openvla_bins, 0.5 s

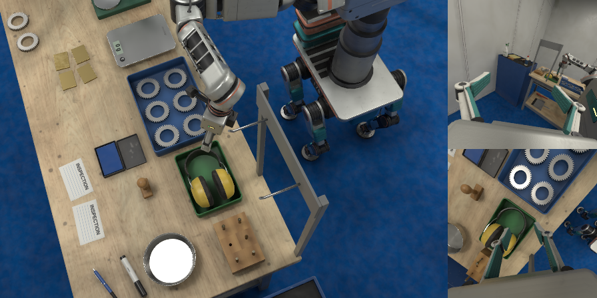R -38 -35 1333, -16 41 90, 35 -83 44, 60. L 909 -460 1176, -58 80 -17, -81 -53 25, 144. Camera 2249, -5 -40 -91

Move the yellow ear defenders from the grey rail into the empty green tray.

128 125 122 128 128 128 106 128 128 128 128 128 128 255
